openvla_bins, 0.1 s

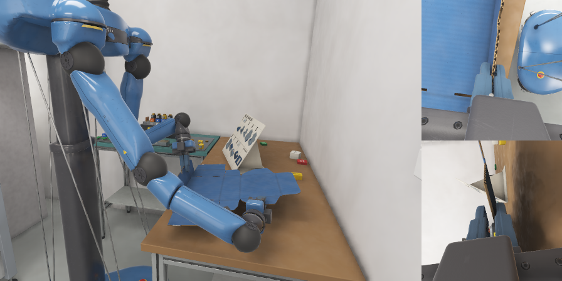R 172 208 858, 36 -18 92, 6 98 17, 14. L -111 127 1110, 9 97 -22, -97 13 21, 7. Base. Camera 507, 3 -97 -25

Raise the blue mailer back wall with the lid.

128 129 128 130 129 127 1 129 128 128 128 128 128 1 128 128 128
